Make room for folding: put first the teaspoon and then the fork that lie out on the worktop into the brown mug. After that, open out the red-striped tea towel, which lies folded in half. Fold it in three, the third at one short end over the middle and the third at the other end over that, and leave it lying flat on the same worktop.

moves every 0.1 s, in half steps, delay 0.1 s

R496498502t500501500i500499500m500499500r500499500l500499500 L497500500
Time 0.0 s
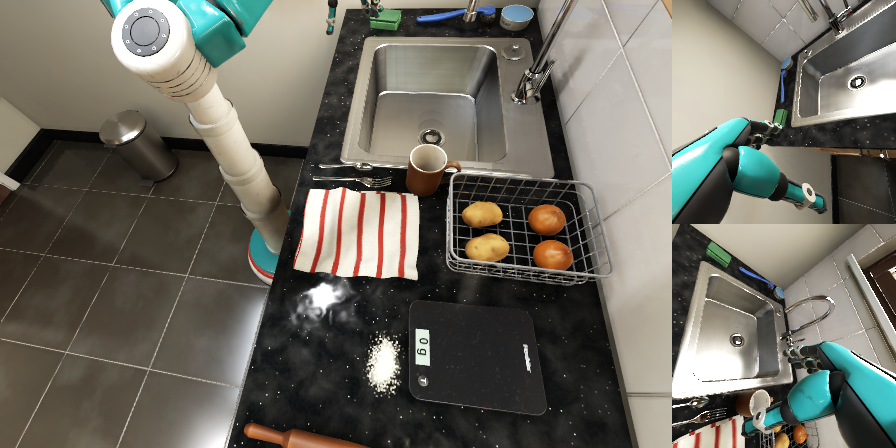C561 R500569380500600500581500558063t510492581i514569582m503570583r492570580l481569568e449549334 L463580441500600500418500442063t510508581i514431582m503430583r492430580l481431568e409578446

R494502500500498500500t500512501i500488501m500488500r500488500l500491504
R493506499500494500500t500513501i500487501
R490514496500486500500t500513500i500488500m500488500r500489500l500492503 L496498502
R486522495500478500500t500510500i500490500m500488500r500489500l501485501
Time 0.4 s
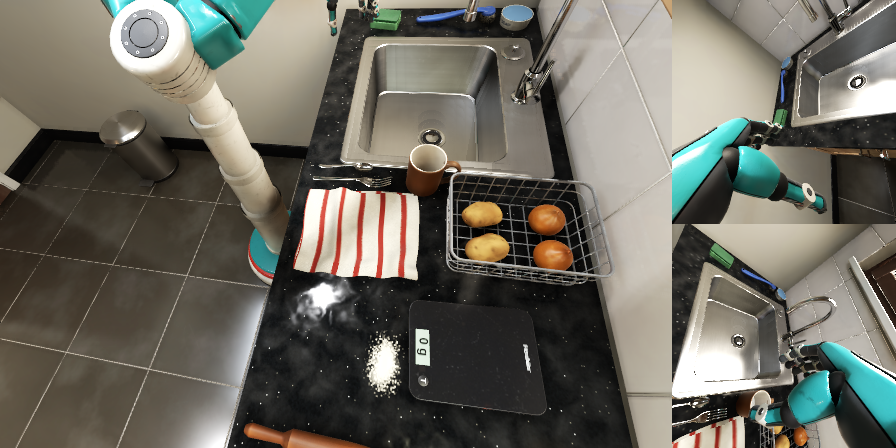C561 R500571380500600500578500562043t510505582i514557583m503558583r492558580l481560571e448549334 L463580441500600500418500442063t510508581i514431582m503430583r492430580l481431568e409578446

R481530494500474500500t500511500i500490500m500488500r500488500
R479534494500468500500t500508499i500497499m500498499r500493500l500494500
R479538494501466499500t502521495i500490498m500496499r500495500l500498500
R477538492501464499500t500505499i500495499
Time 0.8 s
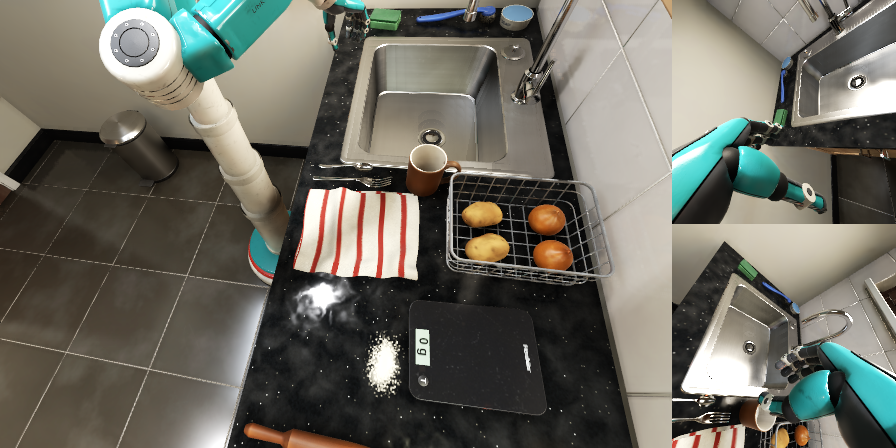C561 R496578378500600500563500578022t510518581i514548582m503550582r492548581l482549572e443551334 L463580441500600500418500442063t510508581i514431582m503430583r492430580l481431568e409578446

R478538491499464499500t502516495i500488498m500492499
R478538491499464499500t499492502i500502501m500498501
R478538491500466500500
R477538492500466500500
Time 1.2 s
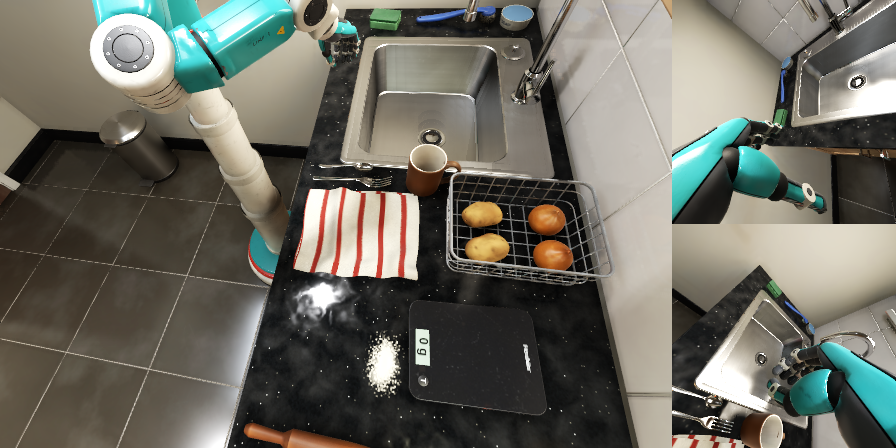C561 R492586376500600500541500591014t510521581i514544582m503545583r492546581l482548572e441552334 L463580441500600500418500442063t510508581i514431582m503430583r492430580l481431568e409578446

R479536494500466500500
R481532494500470500500
R486524495500476500500
R489516498500484500500
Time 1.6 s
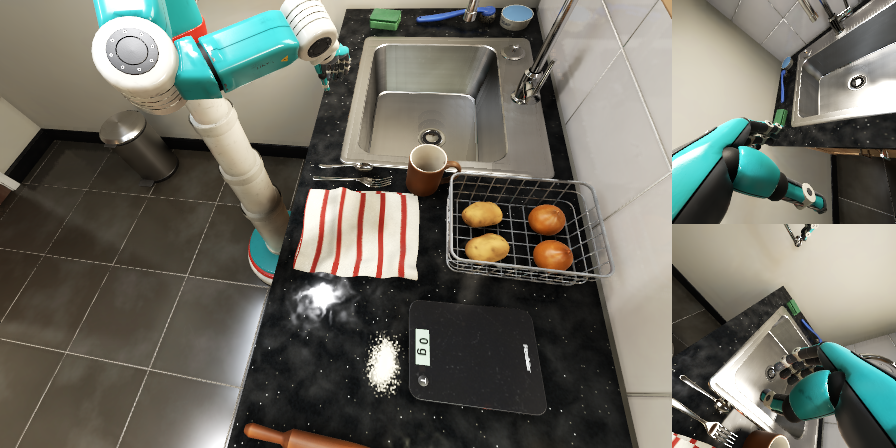C561 R489593375500600500521500598020t510516582i514546583m503546583r492546581l482548572e441553334 L463580441500600500418500442063t510508581i514431582m503430583r492430580l481431568e409578446

R493508499499492499500
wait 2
R496498502
hold
L497500500
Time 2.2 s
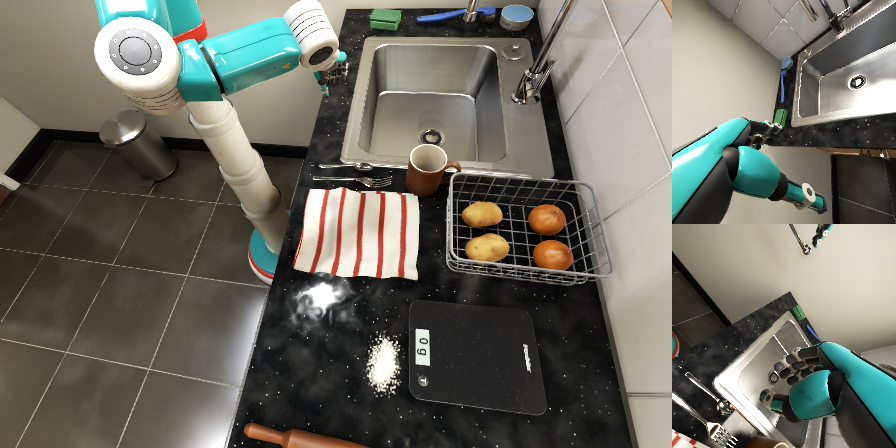C561 R489595375501600500517500599020t510516582i514546583m503546583r492546581l482548572e441553334 L463580441500600500418500442063t510508581i514431582m503430583r492430580l481431568e409578446

R497506500e503506500 L497506500e505504510
R497516500e503520503 L497516500e508512521
R497526500e502536504 L496528502e509524522
R496536502e500548506 L496538502e505536513
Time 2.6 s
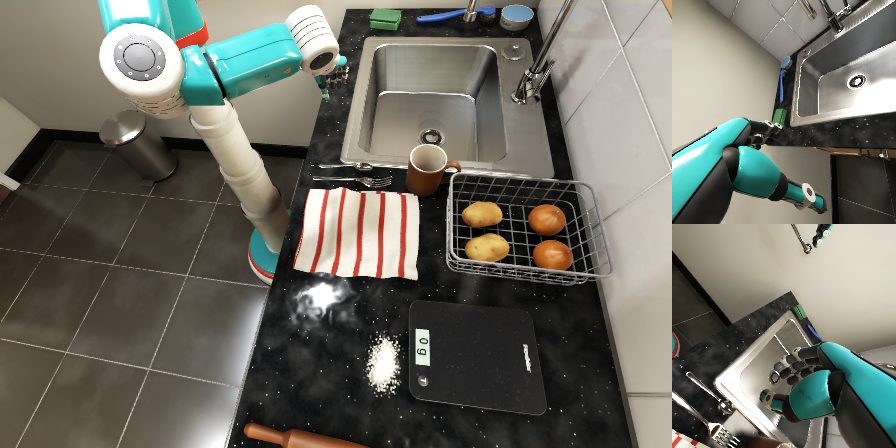C561 R489598375500600500517500599020t510516582i514546583m503546583r492546581l482548572e441557335 L463583441500600500418500442063t510508581i514431582m503430583r492430580l481431568e410580450

R496546502500500500500e499554507 L496546502e500544503
R497552500e502554507 L497552500e497546500
R497552500e500552506 L497552500e497546500
R497546500e502548504 L497546500e500544500
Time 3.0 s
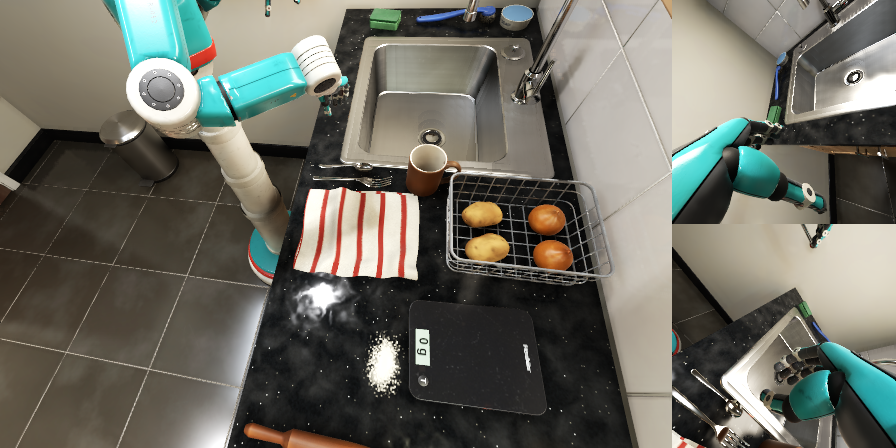C561 R489608375500600500517500599020t510516582i514546583m503546583r492546581l482548572e440565336 L463593441500600500418500442063t510508581i514431582m503430583r492430580l481431568e409587450

R496542502e500546503 L497542500e503542500
R496538502e501544501 L497538500e504542498
R497538500e501546501 L496540502e504542498
R497542500e502546504 L496542502e501544499
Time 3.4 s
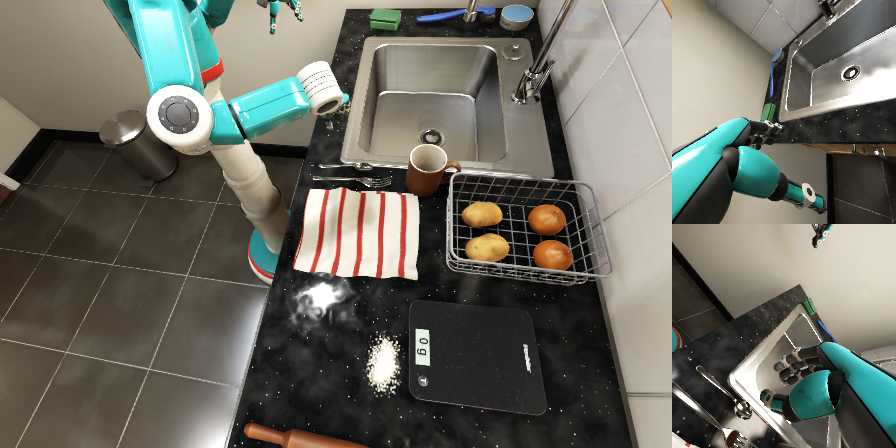C561 R489618375500600500517500599020t510516582i514546583m503546583r492546581l482548572e440577336 L463603441500600500418500442063t510508581i514431582m503430583r492430580l481431568e409599450

R497540500e503546503 L497540500e503542497
R497540500e501544501 L497540500e503542497
R497540500e501544501 L497540500e503544497
R496542502e502546504 L496544502e500544497
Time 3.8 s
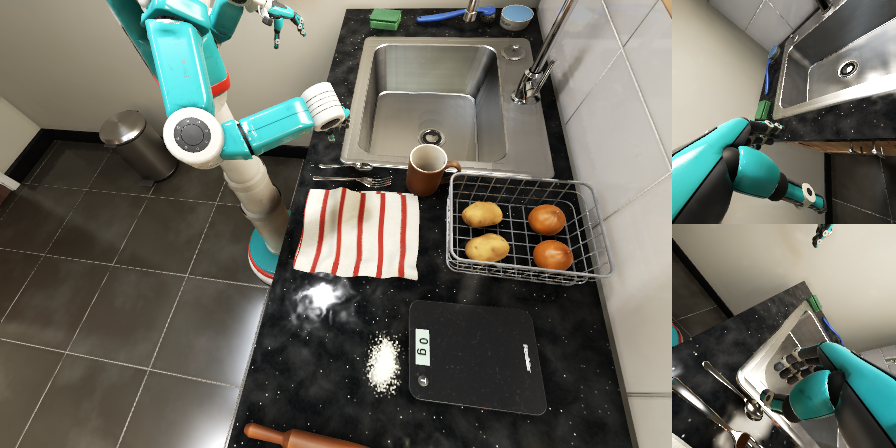C561 R489627375500600500517500599020t510516582i514546583m503546583r492546581l482548572e440587337 L463612441500600500418500442063t510508581i514431582m503430583r492430580l481431568e409608450

R496540502e502546504 L497542500e501544496
R497540500e503544503 L497540500e503544497
R497540500500500500500e503544503 L497540500e503544497
R497540500e502546504 L497542500e501544496
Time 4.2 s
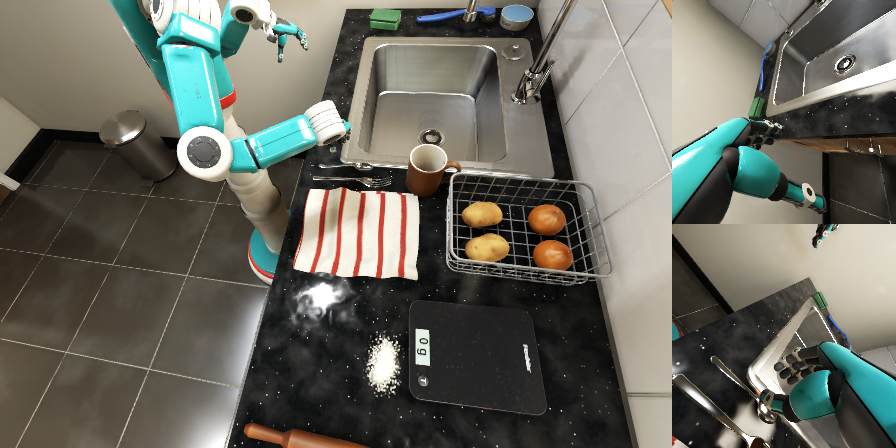C561 R488636375500600500517500599020t510516582i514546583m503546583r492546581l482548572e439596337 L463621441500600500418500442063t510508581i514431582m503430583r492430580l481431568e409617449

R497538500e502546504 L497538500e503544494
R497532500e501542501 L496530502e508542497
R497520500e503532500 L496520502e510532498
R497508500e501516501 L497510500
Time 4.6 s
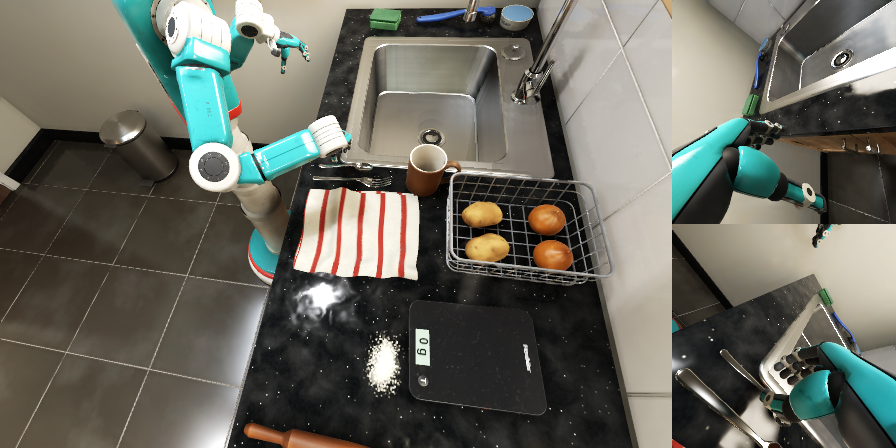C561 R489642375500600500517500599020t510516582i514546583m503546583r492546581l482548572e439603338 L463627441500600500418500442063t510508581i514431582m503430583r492430580l481431568e410624449

hold
hold
hold
hold
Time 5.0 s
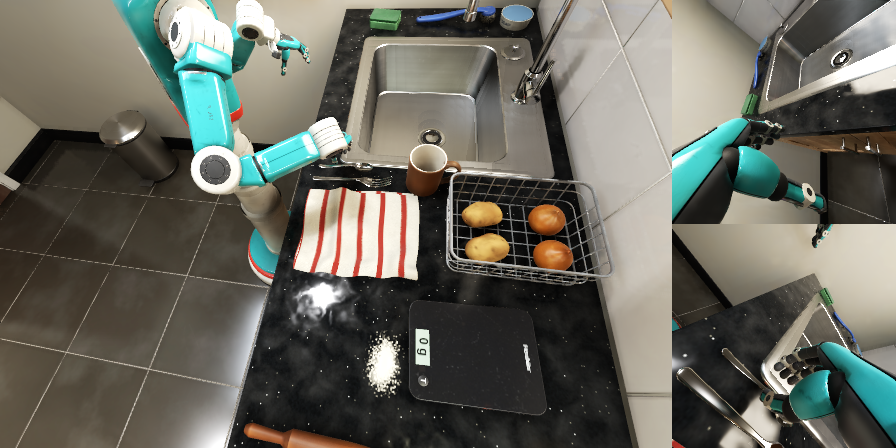C561 R488643375500600500517500599020t510516582i514546583m503546583r492546581l482548572e439605338 L463628441500600500418500442063t510508581i514431582m503430583r492430580l481431568e410626449

R499510501
R497520503
R496534502
R497542500
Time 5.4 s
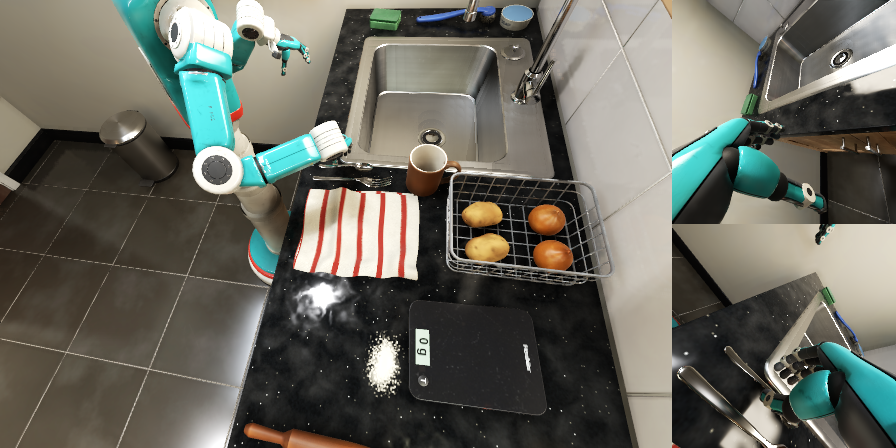C561 R488647375500600500517500599020t510516582i514546583m503546583r492546581l482548572e439606339 L463628441500600500418500442063t510508581i514431582m503430583r492430580l481431568e410626449

R497538500500498500500
R499528501
R499518501
R497510500
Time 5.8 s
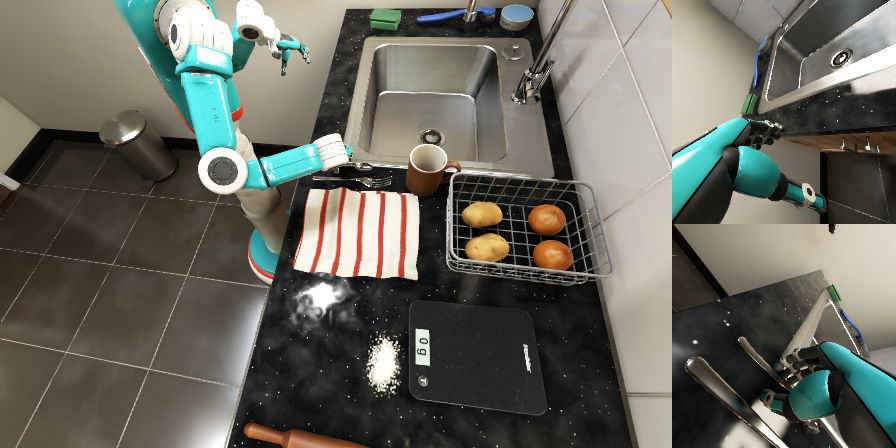C561 R489653375500600500516500599020t510516582i514546583m503545583r492546581l482548572e440609340 L463628441500600500418500442063t510508581i514431582m503430583r492430580l481431568e410626449

R497504500
hold
hold
Rt500505500i500495500m500495500r500494500l500495500
hold
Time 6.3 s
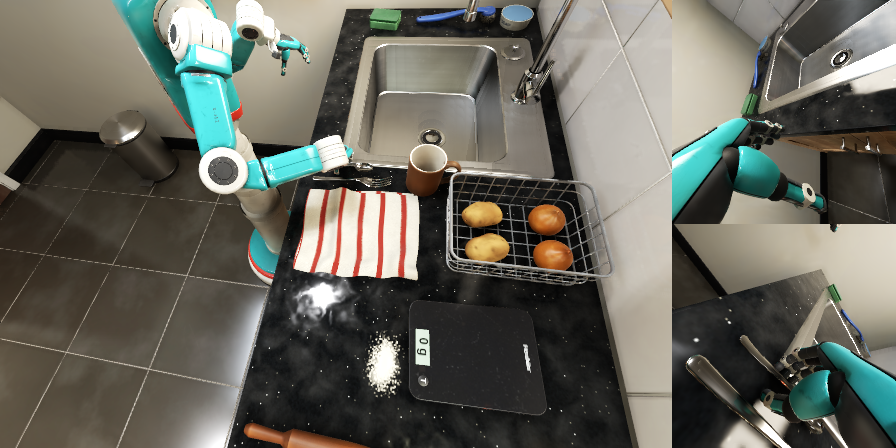C561 R489654375500600500516500599019t510516582i514546583m503545583r492546581l482548572e440609340 L463628441500600500418500442063t510508581i514431582m503430583r492430580l481431568e410626448

Rm500495500r500494500l500495500
Rt500505500i500494500m500495500r500494500l500495500
R496504499t500504500i500494500m500495500r500494500l500495500
Rt500504500i500493499m500495500r500494500l500495500
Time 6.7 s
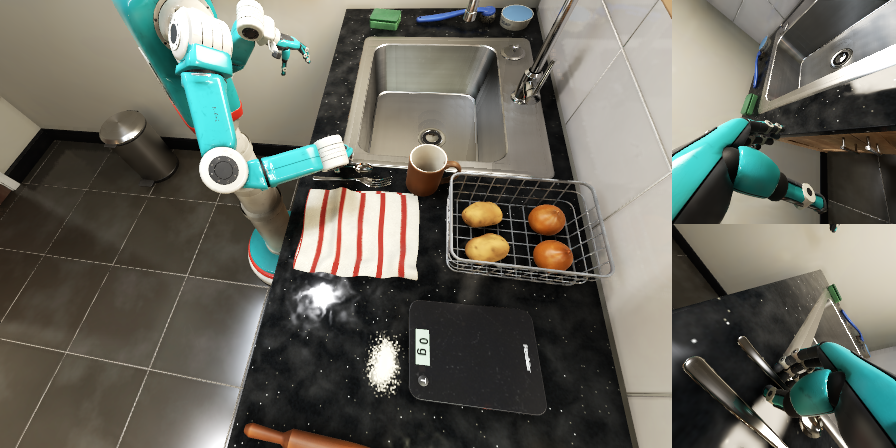C561 R489653375500600500516500599011t510521582i514544583m503539583r492539581l482542572e440609340 L463628441500600500418500442063t510508581i514431582m503430583r492430580l481431568e411626448

Rt500505500i500491499m500495500r500495499l500495500
Rt500505500i500490499m500496500l500495500
Rt500505500
Rt501509498i499489497m500496499r500499500
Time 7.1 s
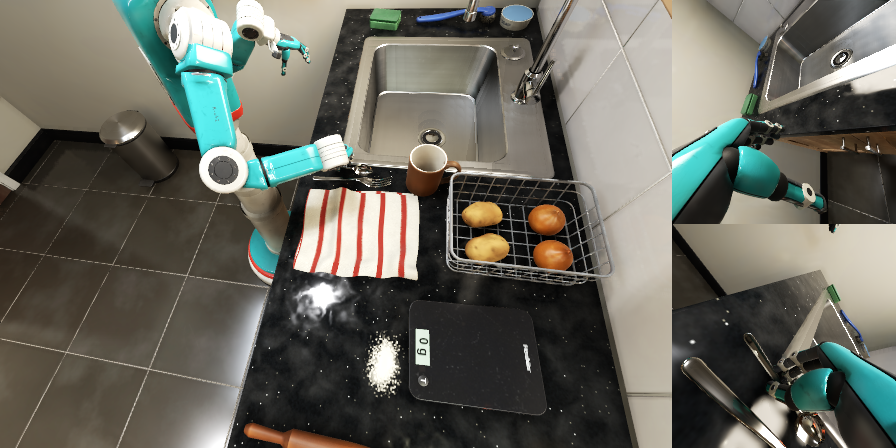C561 R489653375500600501516499599002t510526582i514542585m503534583r492533580l481536572e440609340 L463628441500600500418500442063t510508581i514431582m503430583r492430580l481431568e410626448

Rt503522488i499482492m501493496r500496500l501496500
Rt506532476i498475486m501489493
Rt505532473i499475485
Rt505527476i500478487m500491494
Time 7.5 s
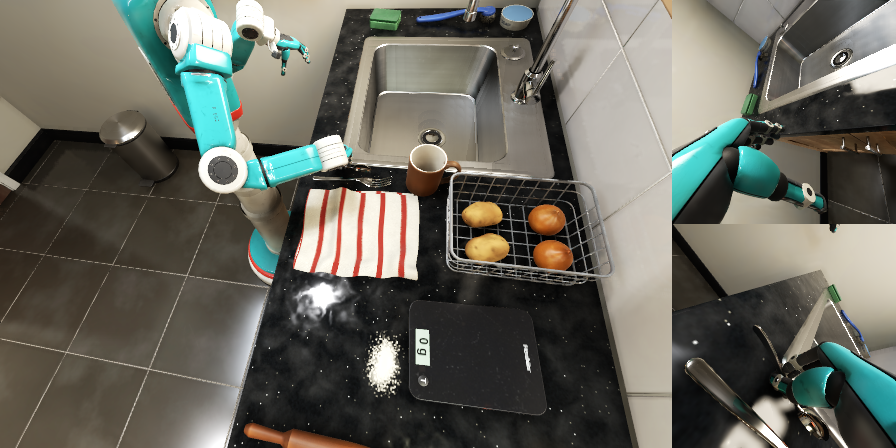C561 R489653375500600500516500599000t511535579i513536583m503528580r491529580l482531572e440609340 L462628441500600500418500442063t510508581i514431582m503430583r492430580l481431568e410626448

Rt506525478m500496497
Rt506519483i498484490m500497498l501498499
Rt505514488i499488492m500498499r500504500l500501499
Rt505513489r500499500l501499499
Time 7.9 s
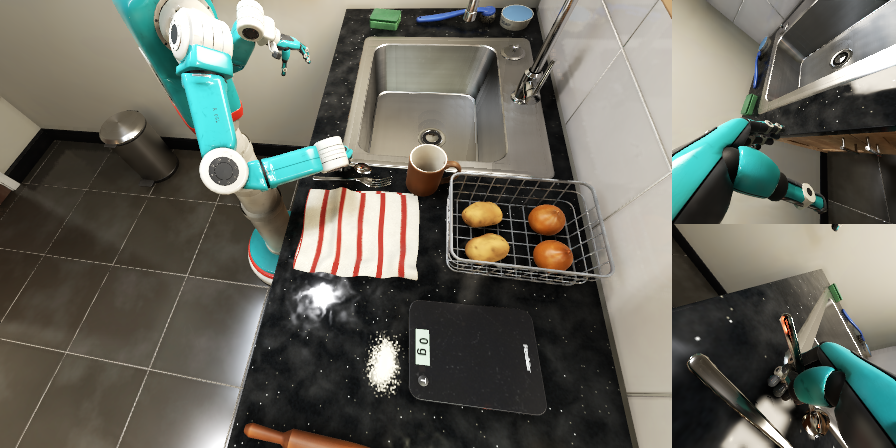C561 R489654375500600500516500599000t510545573i513527579m503525578r492529580l482530572e439609340 L463628440500600500418500442063t510508581i514431582m503430583r492430580l481431568e410626448

Rr500503500l499502500
Rt505513488
R496498502
Rl500501500
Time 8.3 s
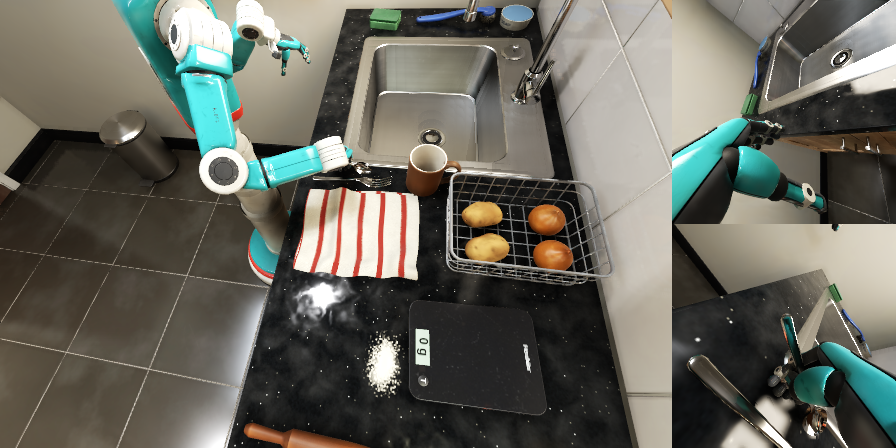C561 R489654375500600500516500599000t509545573i513527579m503525578r492531580l482531571e439609340 L463628441500600500418500442063t510508581i514431582m503430583r492430580l481431568e410626449

hold
hold
Rt506508489i500501499m500499497r502494495l503497497
Rt507510486i500500498m500494493r502487491l506492494
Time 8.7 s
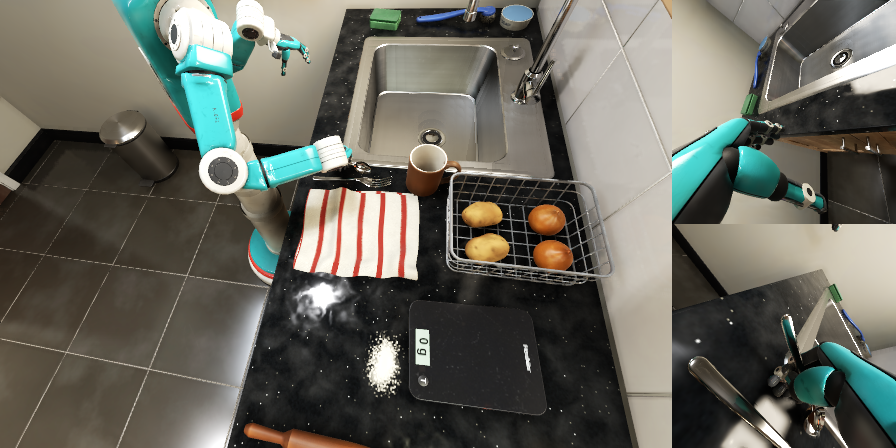C561 R488654375500600500516500599000t509545573i513527579m503525578r492532580l482532571e439609340 L463628441500600500418500442063t510508581i514431582m503430583r492430580l481431568e410626449

Ri500498497m500493492r502487490l506490493
Ri499494495m500493491r501489490l504491493
Ri499493494m500495492r501494492l502494494
Rm500497493r501497493l502497495
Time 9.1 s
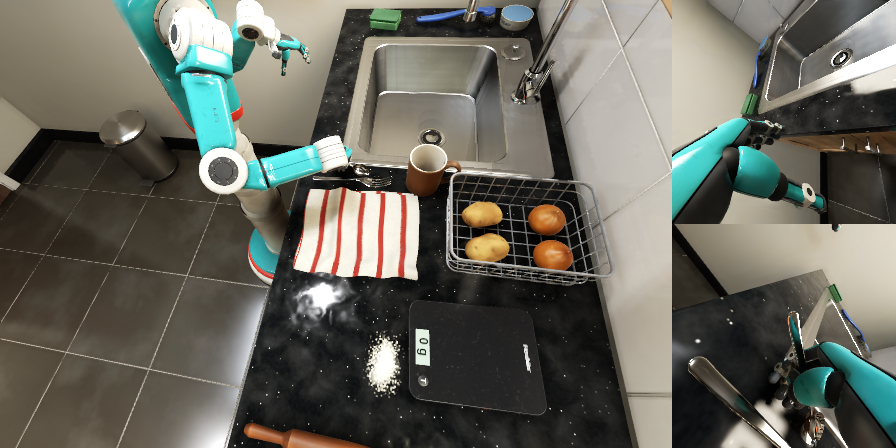C561 R488654375500600500516500599000t512547568i514529577m503520571r494517568l487521564e439609340 L463628441500600500418500442063t510508581i514431582m503430583r492430580l481431568e410626449

Ri499494494m500497493r500499495l502499496
Ri499494493m500498493r500499495l502499496
Rm500498493r500499495l502499496
Ri499494493m500498493r500500495l502499495
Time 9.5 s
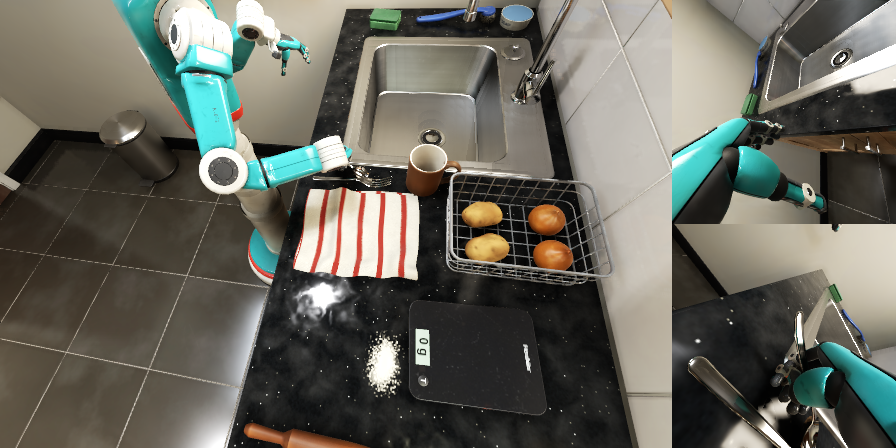C561 R488654375500600500516500599000t511548567i513526573m504520565r495515561l488519558e439609340 L463628441500600500418500442063t510508581i514431582m503430583r492430580l481431568e410626449

Rt505506491i499494493m500497492r500500495l502499495
Ri499494493m500497492r500501495l502500495
Ri499495493m500497492r500501496l501500495
Ri500495492m500497491r500501496l501500496
